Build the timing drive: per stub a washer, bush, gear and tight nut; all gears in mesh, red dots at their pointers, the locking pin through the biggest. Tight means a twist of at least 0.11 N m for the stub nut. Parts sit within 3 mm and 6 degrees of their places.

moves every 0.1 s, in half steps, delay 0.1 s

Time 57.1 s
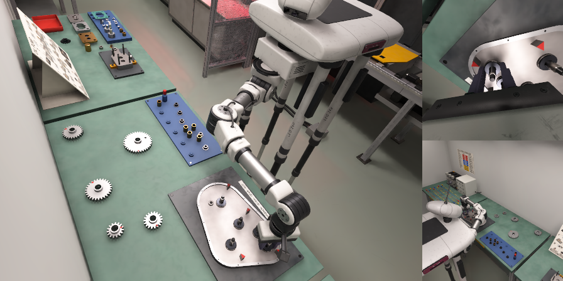C547 R572702331502600500401502488032e528648411

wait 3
R498498500502500500500
hold
R498500500502500500500
R498504500
R498506500
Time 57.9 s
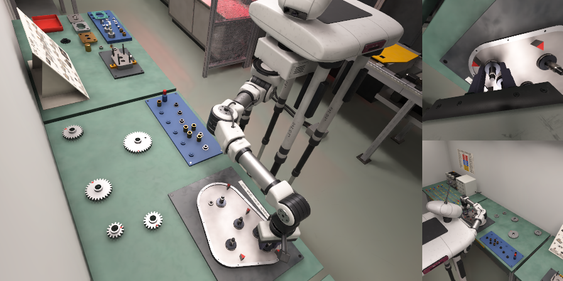C547 R572702331502600501401502488032e528648411

R498506500
hold
hold
R498502500500500500510
R498502500500500500509
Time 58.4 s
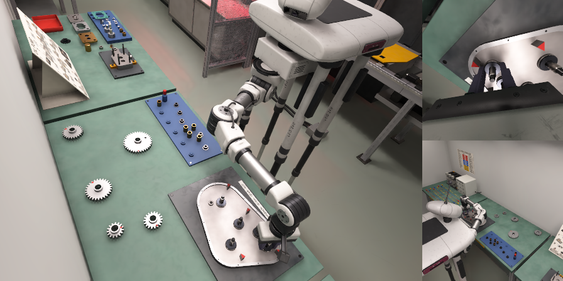C547 R572703331502600501401502488032e528648411

hold
hold
hold
hold
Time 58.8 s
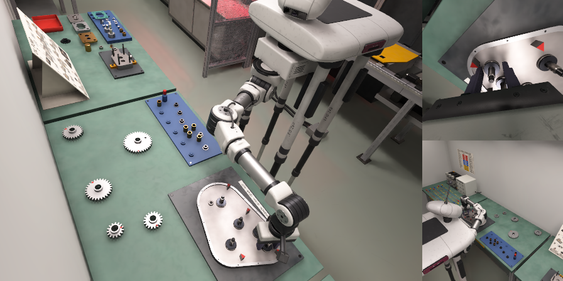C547 R571703331502600501401502488041e528648411

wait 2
R500486500
R500470502
R495442507500502500500
R487424521500504500500
